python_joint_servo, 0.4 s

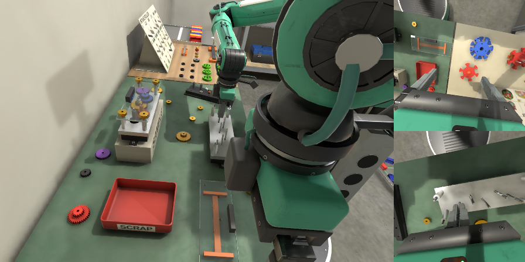R joints 69 30 -99 122 64 -84 95, 393 -62 82, 1 0 -100, -1 100 0, 5. L joints 7 98 -3 114 99 -90 23, 435 522 320, 0 0 -100, 0 100 0, 110. Torso joints 709. Base. Camera 519 657 552, -5 -79 -62, -99 -2 10
right.servo_j([1.212, 0.520, -1.729, 2.131, 1.114, -1.459, 1.654])
right.gripper.move(0.005)
left.servo_j([0.118, 1.717, -0.058, 1.983, 1.728, -1.567, 0.399])
left.gripper.move(0.110)
torso.move(0.709)
base.move(0.000, 0.000, 0.000)

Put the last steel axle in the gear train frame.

right.servo_j([1.202, 0.520, -1.736, 2.120, 1.110, -1.453, 1.647])
right.gripper.move(0.000)
